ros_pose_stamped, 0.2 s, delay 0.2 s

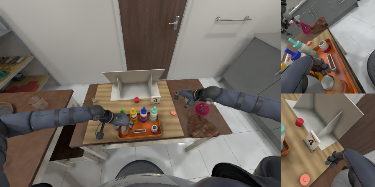R 480 -301 152, 0 0 -100, 92 39 0, 59, tips 15 10 124, 24 84 125, 7 84 125, -10 40 66, -21 39 60. L 365 71 88, -2 0 -100, -7 100 0, 51, tips 15 -13 124, 24 -80 126, 6 -80 125, -10 -40 65, -22 -40 58. Base. Camera 127 -7 703, 63 -6 -77, -9 -100 0
right_pose: {position: {x: 0.4798, y: -0.3007, z: 0.1516}, orientation: {x: 0.552, y: 0.834, z: 0.001, w: 0.001}}
right_gripper: {position: 0.0590}
right_thumb: {thumb_x: 0.0149, thumb_y: 0.0098, thumb_z: 0.1243}
right_index: {index_x: 0.0241, index_y: 0.0838, index_z: 0.1255}
right_middle: {middle_x: 0.0067, middle_y: 0.0838, middle_z: 0.1250}
right_ring: {ring_x: -0.0098, ring_y: 0.0404, ring_z: 0.0660}
right_little: {little_x: -0.0209, little_y: 0.0394, little_z: 0.0597}
left_pose: {position: {x: 0.3651, y: 0.0714, z: 0.0880}, orientation: {x: 0.033, y: -0.999, z: 0.000, w: 0.010}}
left_gripper: {position: 0.0514}
left_thumb: {thumb_x: 0.0151, thumb_y: -0.0133, thumb_z: 0.1245}
left_index: {index_x: 0.0236, index_y: -0.0798, index_z: 0.1258}
left_middle: {middle_x: 0.0058, middle_y: -0.0796, middle_z: 0.1251}
left_ring: {ring_x: -0.0097, ring_y: -0.0401, ring_z: 0.0651}
left_little: {little_x: -0.0217, little_y: -0.0398, little_z: 0.0577}
base: {forward: 0.0000, left: 0.0000, turn_left: 0.000}

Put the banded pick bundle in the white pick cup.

right_pose: {position: {x: 0.4798, y: -0.3006, z: 0.1518}, orientation: {x: 0.552, y: 0.834, z: 0.001, w: 0.001}}
right_gripper: {position: 0.0593}
right_thumb: {thumb_x: 0.0150, thumb_y: 0.0097, thumb_z: 0.1243}
right_index: {index_x: 0.0241, index_y: 0.0835, index_z: 0.1255}
right_middle: {middle_x: 0.0067, middle_y: 0.0833, middle_z: 0.1250}
right_little: {little_x: -0.0207, little_y: 0.0394, little_z: 0.0598}
left_pose: {position: {x: 0.3724, y: 0.0799, z: 0.1632}, orientation: {x: 0.064, y: -0.998, z: 0.001, w: 0.009}}
left_gripper: {position: 0.0504}
left_thumb: {thumb_x: 0.0151, thumb_y: -0.0143, thumb_z: 0.1245}
left_index: {index_x: 0.0236, index_y: -0.0788, index_z: 0.1258}
left_middle: {middle_x: 0.0058, middle_y: -0.0796, middle_z: 0.1250}
left_ring: {ring_x: -0.0098, ring_y: -0.0401, ring_z: 0.0659}
left_little: {little_x: -0.0215, little_y: -0.0399, little_z: 0.0578}
base: {forward: -0.0002, left: 0.0000, turn_left: 0.000}
